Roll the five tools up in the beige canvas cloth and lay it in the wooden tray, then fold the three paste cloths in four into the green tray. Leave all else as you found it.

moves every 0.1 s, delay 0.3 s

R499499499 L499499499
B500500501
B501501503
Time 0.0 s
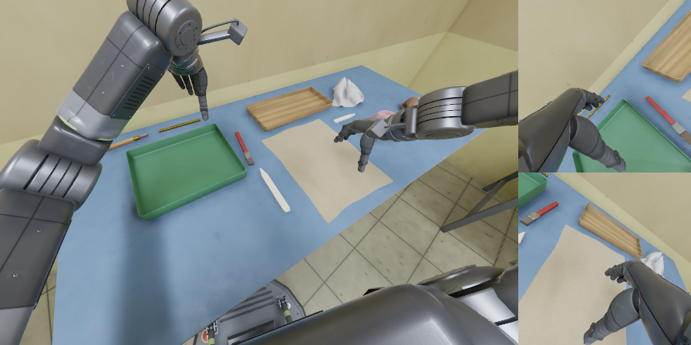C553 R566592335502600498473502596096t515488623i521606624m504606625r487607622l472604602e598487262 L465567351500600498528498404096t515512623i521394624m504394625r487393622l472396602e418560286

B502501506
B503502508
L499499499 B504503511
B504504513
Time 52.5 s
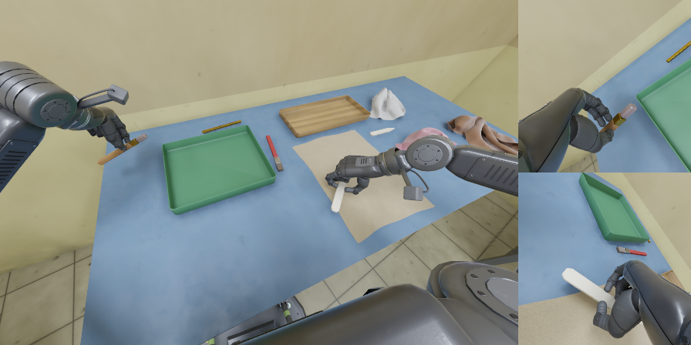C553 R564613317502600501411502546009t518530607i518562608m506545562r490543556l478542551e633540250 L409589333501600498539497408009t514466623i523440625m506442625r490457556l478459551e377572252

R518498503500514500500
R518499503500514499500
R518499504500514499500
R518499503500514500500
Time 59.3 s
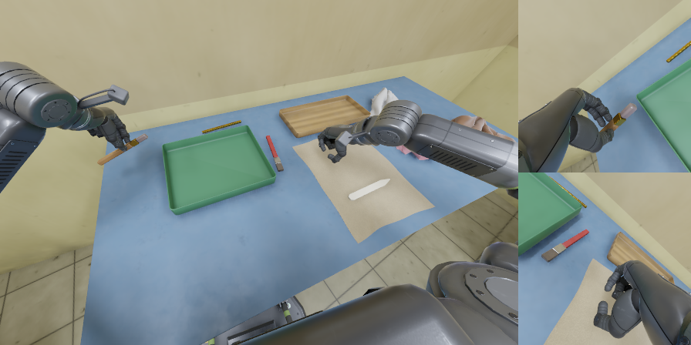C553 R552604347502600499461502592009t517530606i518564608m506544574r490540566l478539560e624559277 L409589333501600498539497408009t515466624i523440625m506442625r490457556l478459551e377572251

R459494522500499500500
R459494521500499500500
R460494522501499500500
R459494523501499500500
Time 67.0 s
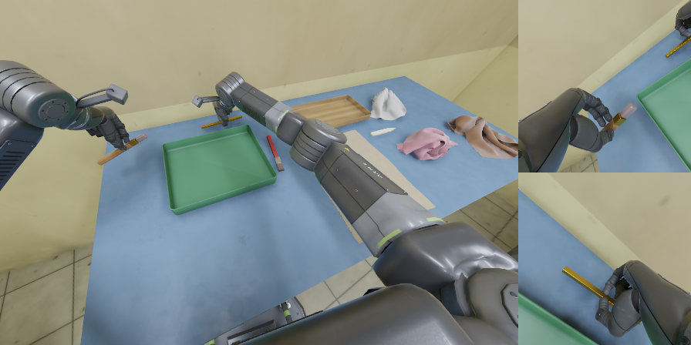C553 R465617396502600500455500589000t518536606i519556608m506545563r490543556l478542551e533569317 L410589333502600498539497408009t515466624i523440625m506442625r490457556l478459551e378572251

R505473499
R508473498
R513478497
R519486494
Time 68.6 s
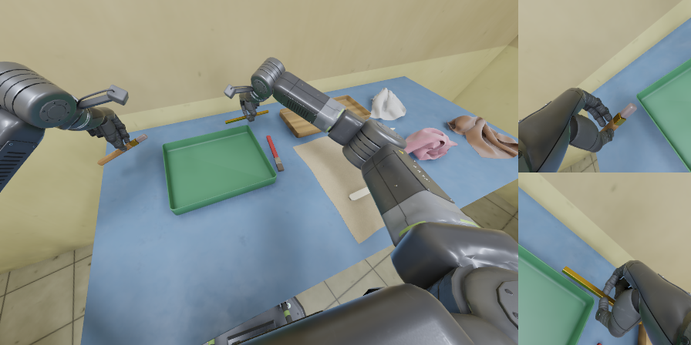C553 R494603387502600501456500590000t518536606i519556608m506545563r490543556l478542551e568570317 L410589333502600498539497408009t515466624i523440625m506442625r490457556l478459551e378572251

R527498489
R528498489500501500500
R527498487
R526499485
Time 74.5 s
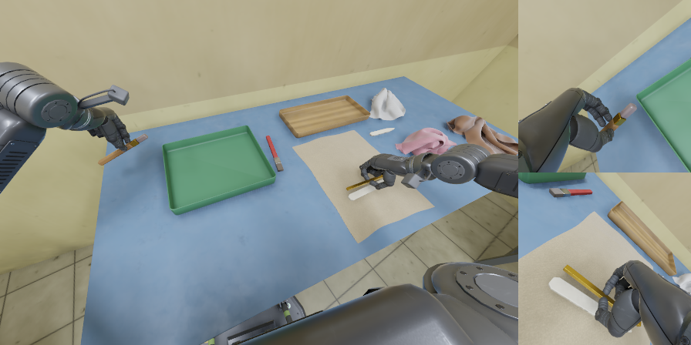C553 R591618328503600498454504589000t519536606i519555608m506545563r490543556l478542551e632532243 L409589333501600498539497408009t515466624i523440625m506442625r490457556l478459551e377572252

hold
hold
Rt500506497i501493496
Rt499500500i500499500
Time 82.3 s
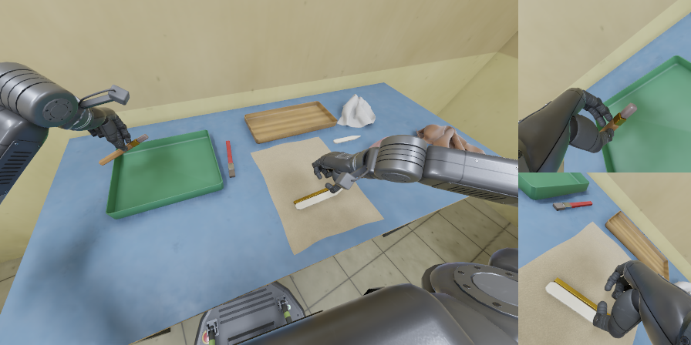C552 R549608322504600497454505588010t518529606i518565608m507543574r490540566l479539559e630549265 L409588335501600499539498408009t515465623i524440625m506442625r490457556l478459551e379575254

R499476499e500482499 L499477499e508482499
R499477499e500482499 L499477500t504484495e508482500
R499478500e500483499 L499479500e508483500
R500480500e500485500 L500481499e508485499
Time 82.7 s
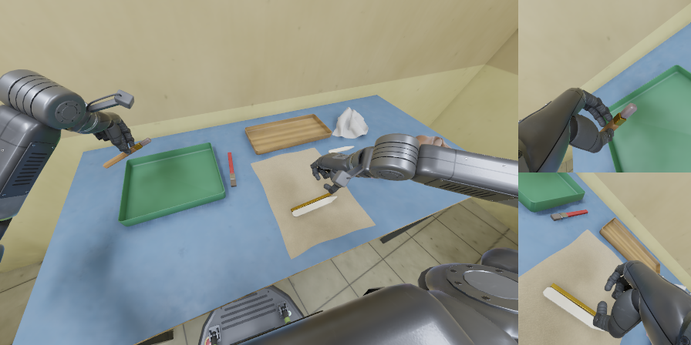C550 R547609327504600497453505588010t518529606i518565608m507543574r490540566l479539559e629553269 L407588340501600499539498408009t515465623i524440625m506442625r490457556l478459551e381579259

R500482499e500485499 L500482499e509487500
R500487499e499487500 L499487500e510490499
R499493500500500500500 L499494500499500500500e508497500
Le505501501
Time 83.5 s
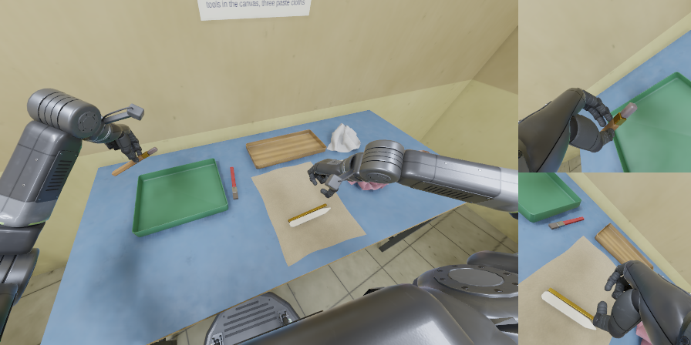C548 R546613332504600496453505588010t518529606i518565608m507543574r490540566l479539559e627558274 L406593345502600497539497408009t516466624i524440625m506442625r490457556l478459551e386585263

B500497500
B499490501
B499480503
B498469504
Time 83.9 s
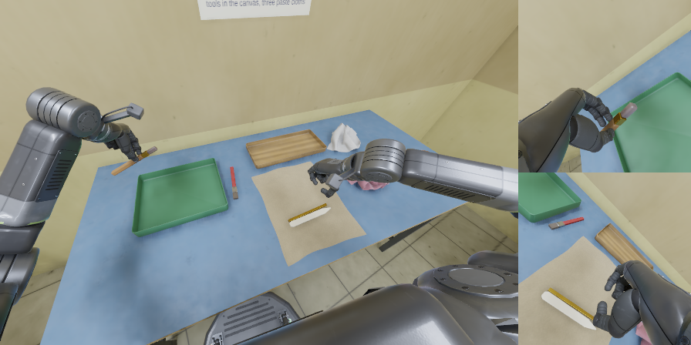C548 R546612332504600496453505588010t518529606i518565608m507543574r490540566l479539559e627557274 L406593345501600498539497408009t516466624i524440625m506442625r490457556l478459551e386585263

B498459505
B497451506
B497445507
B496440507
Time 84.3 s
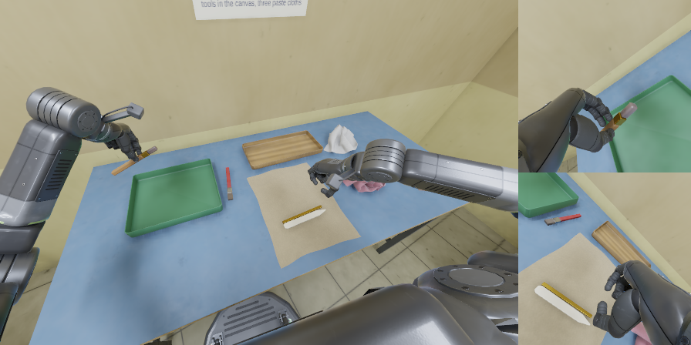C548 R547612332505600496453505588010t518529606i518565608m507543574r490540566l479539559e629557274 L407593345502600498539497408009t516466624i524440625m506442625r490457556l478459551e387585264

B496437508
B496435508
B496436508
B496438508
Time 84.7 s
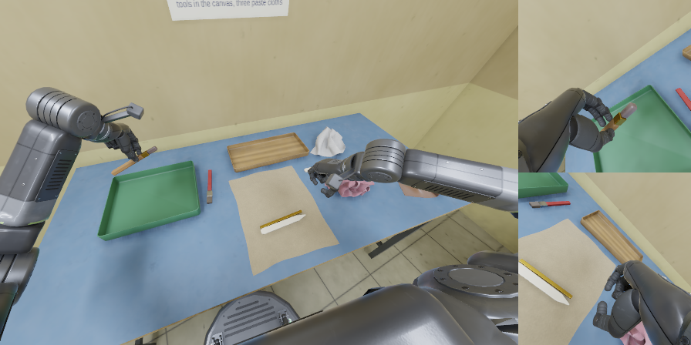C548 R546612332504600496453505588010t518529606i518565608m507543574r490540566l479539559e627557274 L406593345502600498539497408009t516466624i524440625m506442625r490457556l478459551e386585263

B497442507
B497448506
B497454506
B498464505
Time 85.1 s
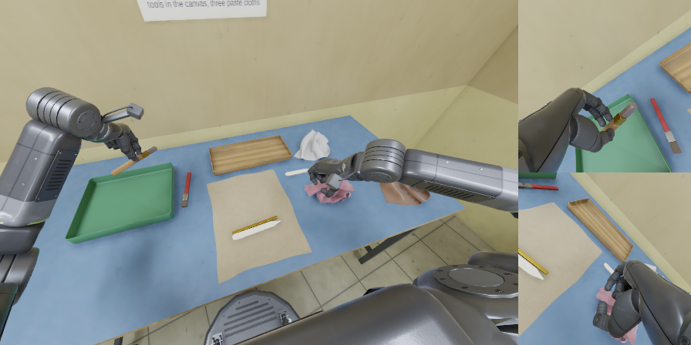C548 R546613332504600496453505588010t518529606i518565608m507543574r490540566l479539559e624557273 L406592345501600498539497408009t516466624i524440625m506442625r490457556l478459551e382585263

B499474503
B499484502
hold
hold
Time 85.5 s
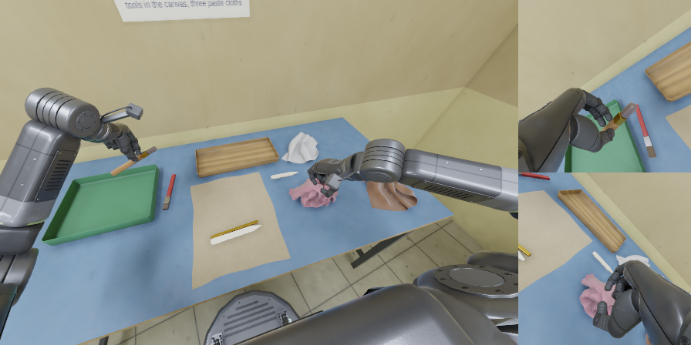C548 R545613332504600496453505588010t518529606i518565608m507543574r490540566l479539559e625558274 L405592345501600498539497408009t516466624i524440625m506442625r490457556l478459551e384585263

hold
hold
hold
hold
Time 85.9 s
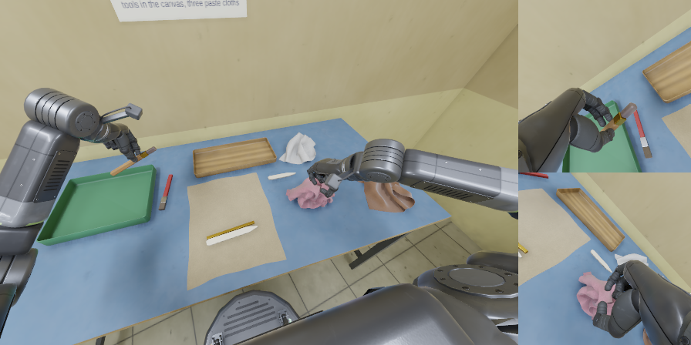C548 R546612332504600496453505588010t518529606i518565608m507543574r490540566l479539559e627558274 L406593345502600498539497408009t516466624i524440625m506442625r490457556l478459551e386585263

R500499499
hold
hold
hold
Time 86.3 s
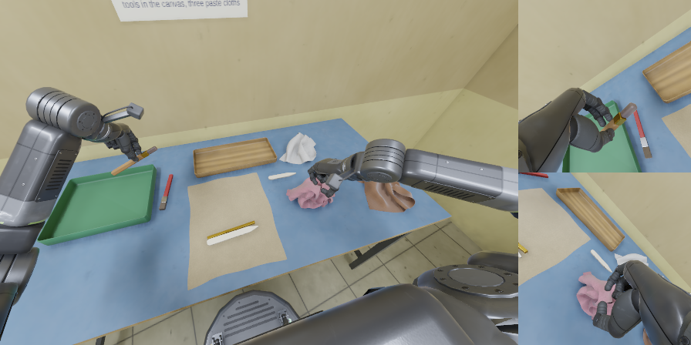C548 R546613332504600496453505588010t518529606i518565608m507543574r490540566l479539559e627557273 L406592345501600498539497408009t516466624i524440625m506442625r490457556l478459551e385585263

hold
R497500504t499496500i499504500 L506502496500500501500
R495501509500501500500t499494501i499506500 L513506492500500502500
R492502516500502500500 L521510488500501503500
R490502520501503500500t500497500 L526512486500501504500
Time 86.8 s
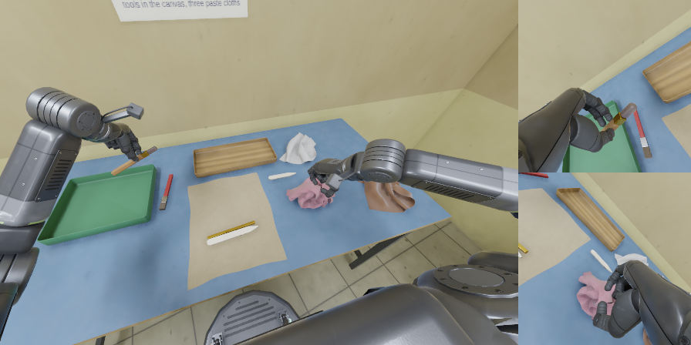C548 R546612332504600496453505588010t518529606i518565608m507543574r490540566l479539559e627558274 L406592345501600498539497408009t516466624i524440625m506442625r490457556l478459551e386585263

R488503522501503500500t500499499 L529514485499501504500
R488504522501503500500 L529514484499500504500
R489504523501503500500 L529513484499500504500
R489503523501503500500 L530513484500500504500
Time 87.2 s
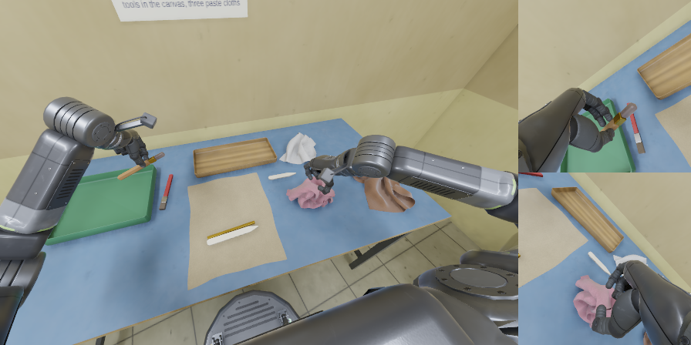C548 R543613337504600496455505589018t517523607i517570608m507543574r490540566l479539559e624565279 L413596341498600498538499408009t516466624i524440625m506442625r490457556l478459551e387588262

R489503523501503500500 L530513484500501504500
R489503522501503501500 L529514484500501504500
R488503522501503501500 L529513484499501504500
R488503523501503500500 L529514484499500504500
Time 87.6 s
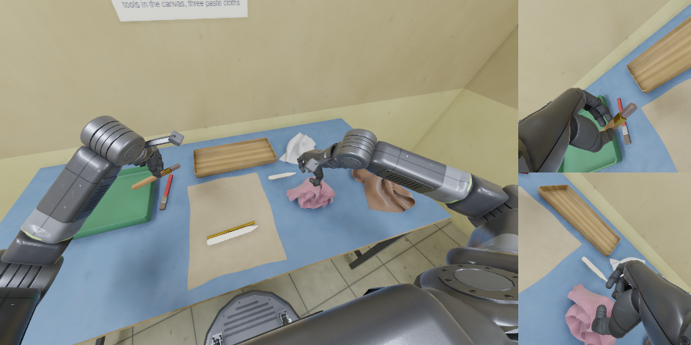C548 R539615348503600497460504591019t517523606i517571608m507543574r490540566l479539559e616577287 L426603334491600497538501407009t516466624i524440625m506442625r490457556l478459551e392594263

R488503523501503500500 L529513485499501504500
R489503522501503500500 L529513485500501504500t502484494i497512496e510501508
R489503521 L529512484500501504500e501485513
R489503521501502500500 L529512483500500504500e496470519
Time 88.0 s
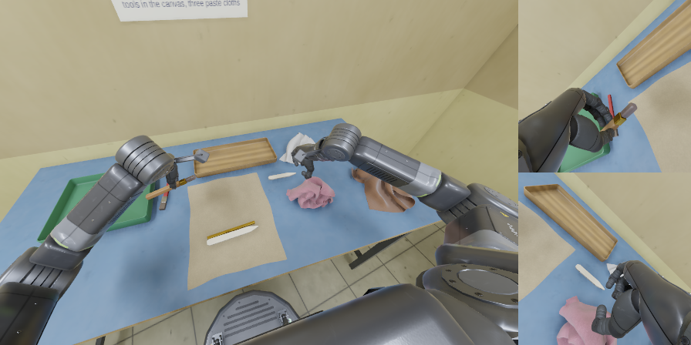C548 R534617357503600497463504593019t517523606i517571608m507543574r490540566l479539559e609583294 L437608328485599497537503407009t516466624i524440625m506442625r490457556l478459551e398598266

R488504521501503500500 L530513483499500504500e498463524
R489506519501504500500 L530514483499500504500e505463526
R491510516501503500500 L529515485499500503500e513468526
R493514514501503501500 L528516486499500503500e518474524
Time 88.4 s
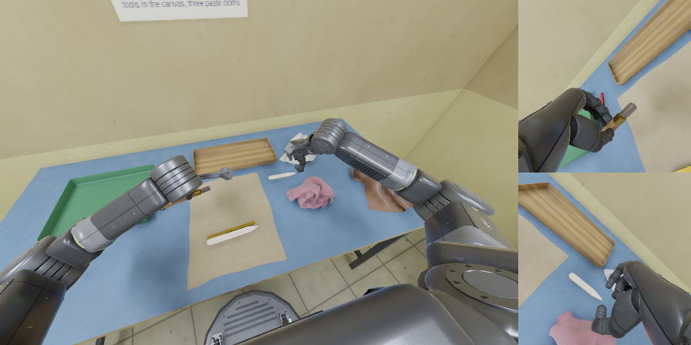C548 R530619366502600498466503594019t517523606i517571608m507543574r490540566l479539559e601586299 L449614322479598497536505407009t515465624i523440625m506442625r490457556l478459551e398589272

R495518511501503500500 L527518487499500504500e523480523
R495520509501503500500 L527519486500500504500e528484521
R495522507501503500500 L527520487500500504500e531488520
R495523505501503500500 L527520488500500503500e534490518
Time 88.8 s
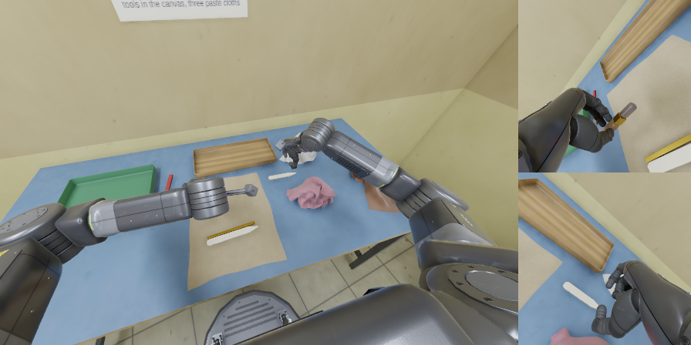C548 R527624373502600498471502596019t517523606i517571608m507543574r490540566l479539559e596590301 L460620317474597496536506407009t515465624i522440625m506442625r490457556l478459551e405578282

R497524504 L527520488499499503500e536494516
R497524503500501500500 L526519487499499503500e537496513
R498522501 L524517489499500503500e534499510
R498518499 L520514491500500503500e530500507
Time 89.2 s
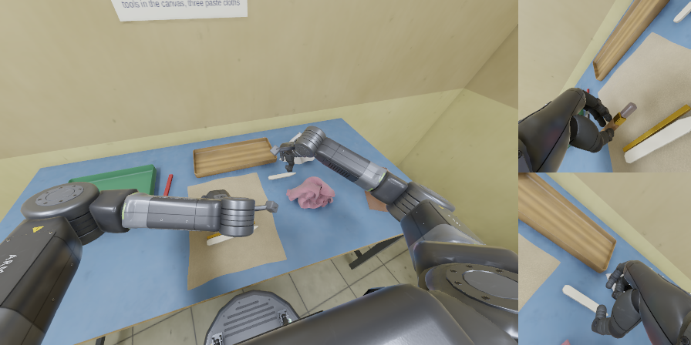C548 R526633376502600499474502597019t517523606i517571608m507543574r490540566l479539559e593594301 L471629312469595496535508407009t515465624i522440625m506442625r490457556l478459551e417574289

R499512499 L514510493500500502500e523501504
R499508499 L509506494500500501500e516501502
R499504499 L505503496
L502500498500500500500
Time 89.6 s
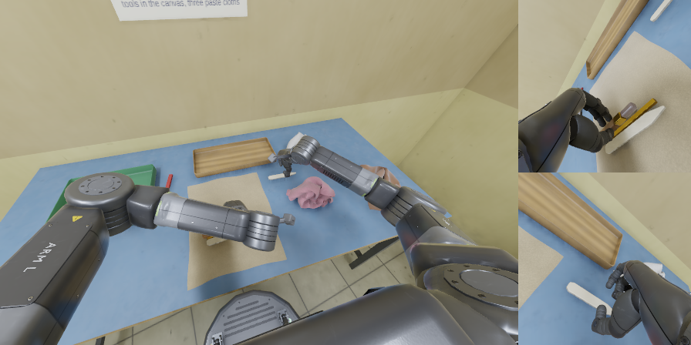C548 R525642377502600498475502597019t517523606i517571608m507543574r490540566l479539559e591596300 L479635308464593495536509407009t515465624i522440625m506442625r490457556l478459551e429573292

hold
hold
L499499499
hold
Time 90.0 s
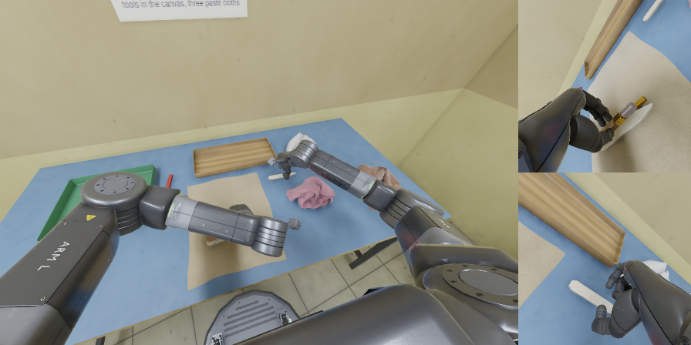C548 R525644377502600498475502597019t517523606i517571608m507543574r490540566l479539559e591597300 L481637307464593495536509407009t515465624i522440625m506442625r490457556l478459551e431574292

L498500498
R500498498 L498500498
hold
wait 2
R499504499 L499503500
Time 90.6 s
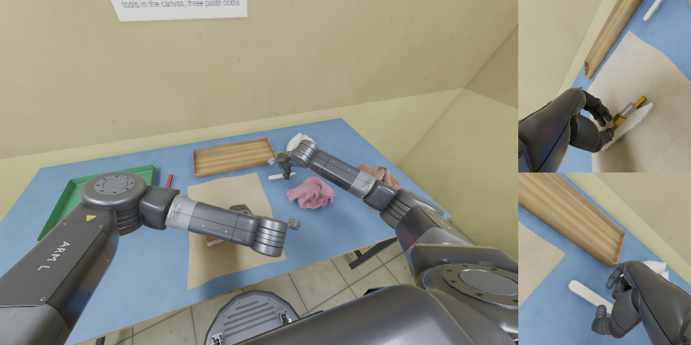C548 R525644377502600498475502597019t517523606i517571608m507543574r490540566l479539559e591597300 L481637307464593495536509407009t515465624i522440625m506442625r490457556l478459551e431574292

R499509499 L499507500e500509497
R500513499501500500500 L499511499e500514496
R500512499 L499511499t502485495e499515495
R500513498 L499511499e500514495
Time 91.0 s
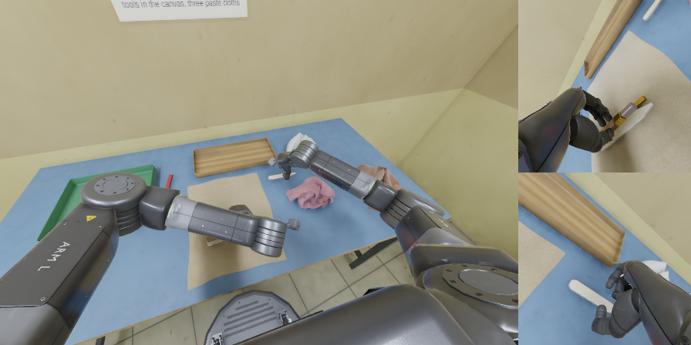C548 R525646377502600498475502597019t517523606i517571608m507543574r490540566l479539559e591598300 L481639307464593495536509407009t515465624i522440625m506442625r490457556l478459551e430575292

R500511499 L499510499e500513495
R500508499 L499507499
hold
hold
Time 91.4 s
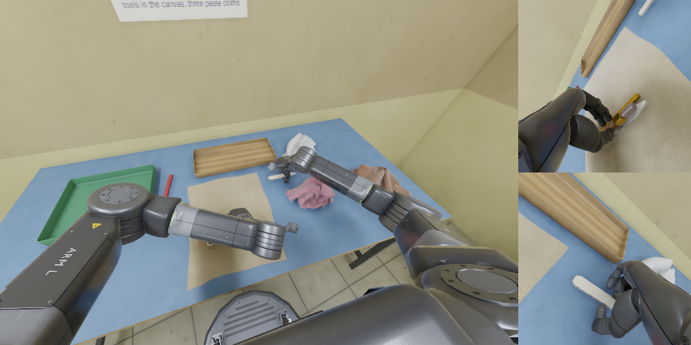C548 R525650377502600499475501597019t517523606i517571608m507543574r490540566l479539559e591599299 L481643307464593495536509407009t515465624i522440625m506442625r490457556l478459551e430580290

hold
hold
R499500499
R498500499
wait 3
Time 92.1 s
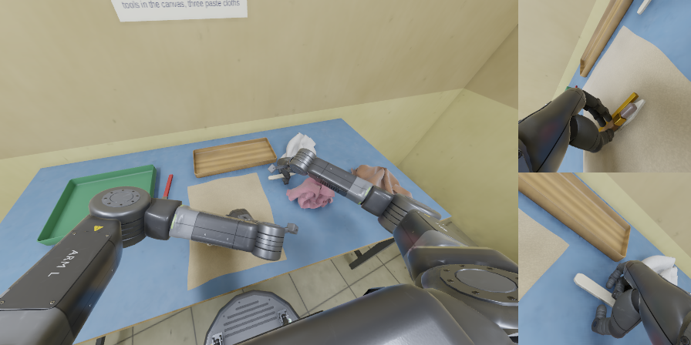C548 R525652377502600499475501597019t517523606i517571608m507543574r490540566l479539559e590600298 L481644308464593495536509407009t515466624i522441625m506442624r490457556l478459551e430582290

Rt500505500i500495500 Lt501492498i500506498m500502499
Lt499500500i500501500m500501500
Lt500501500i500499500m500499500
R500500499i500496500 Lt500501500i499498500m500498500
Rt500501500i500496501 Lt500501500i500497500m500496501
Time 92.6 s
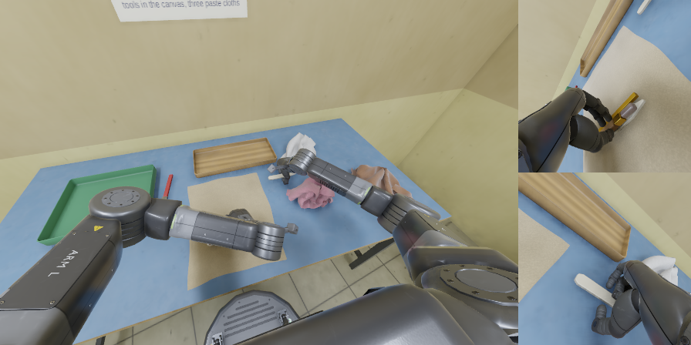C548 R525652377502600499475501597016t517525606i517568607m507543574r490540566l479539559e590600298 L481644308464593495536509407010t515466624i523440625m506442624r490457556l478459551e430582290

Rt500502500i500496501 Lt500502500i500497500m500495501
Rt500503500i500496500 Lt500509500i500492500m500487502r500501504l500500502
Rt500504500i500495500 Li501492500l500501503
Rt500500499i500499500 L499499499t501507500i501493500r500502507l501502506
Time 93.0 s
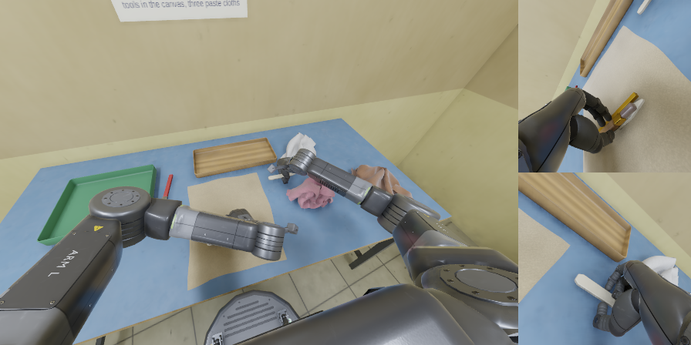C548 R525652377502600499475501597010t517528606i518563607m507543574r490540566l479539559e590600298 L481644308464593495536509407014t514469624i522438625m506440624r490457556l478459551e430582290

Rt501504498i501496498m500500498r500500498l500501499 Lr500500504l500501503
Rt501507496i501493496m500500497r500500497l501500497 Lr500499503
Rt501509497i501492496m500500497 Lr500500502l500500502
Ri502491496m500500497r500500497l501501497
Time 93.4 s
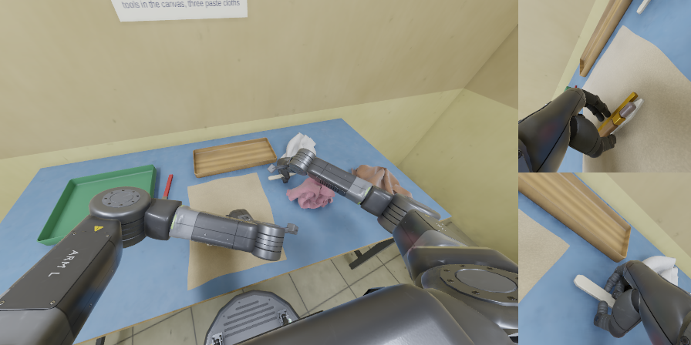C548 R525652377502600499475501597007t517530607i518562608m507543574r490540566l479539559e590600298 L481644307464593495536509407032t514477624i523430625m506429625r490458560l478460554e430582290

Rm500500497r500500497l501500497
Rm500500497 Lr500501501l500500502
Rt500508496m500500497r500500497l500500498 Lr500501501
Lr500501501
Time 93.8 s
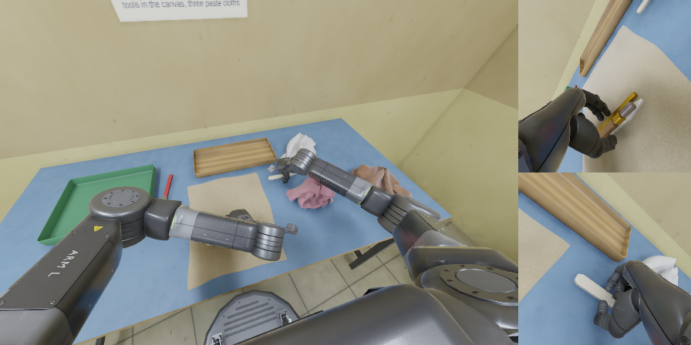C548 R525652377502600499475501597007t518531606i518562607m507543571r490540562l479540556e590600298 L481644307464593495536509407034t515478624i523429625m506429625r490459564l478460557e430582290

R499499499i501490496m500500497r500501497l500501498 Lr500500501
R499496499 L500495499l501501501
R500492499m500500497l500501498 L501491499e502493503
R500488499 L501488499e503488505
R499487499m500501498r499501499l500501499 L501488499e504486505
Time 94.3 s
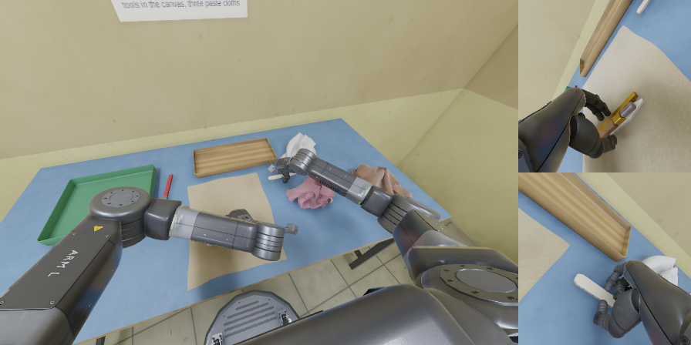C548 R525652377502600499475501597006t518531606i518562608m507544566r490541558l479540553e590600298 L481644307464593495536509407034t515478624i523429625m506429625r490460565l478460559e430582290

R499487499 L501488500e504487505
R499487499 L501488500e504488504
R499488499m500501499r500502499 L502488500e504489504
R499488500 L502489500e504490503
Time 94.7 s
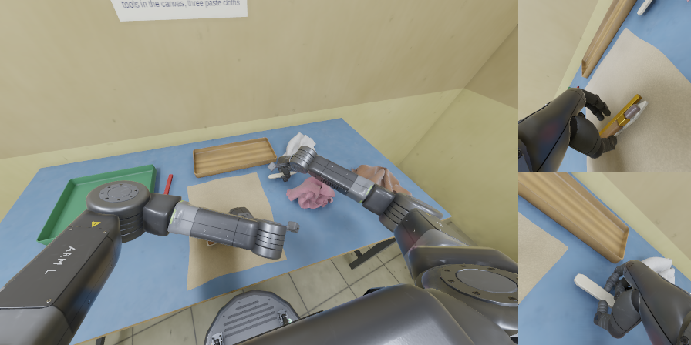C548 R525648377502600499475501597007t518531606i518562608m507544564r490541557l478541551e591599299 L481640307464593495536509407034t515478624i523429625m506429625r490460566l479461560e431577291

L501493500
hold
hold
R499498499 L494497501500503499500e490501498
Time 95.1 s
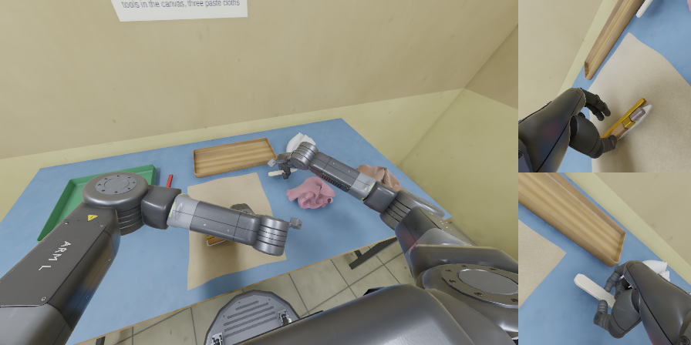C548 R525644377502600499475501597007t518531606i518562608m507545563r490543556l478541551e591597300 L482636308464593495536509407034t515478624i523429625m506429625r490460566l479461560e432573293

L487494504499507498500e477501496
L478492506499511496500e463495493
L473491508499514495500e456484492
L472489509499516495500e453478489
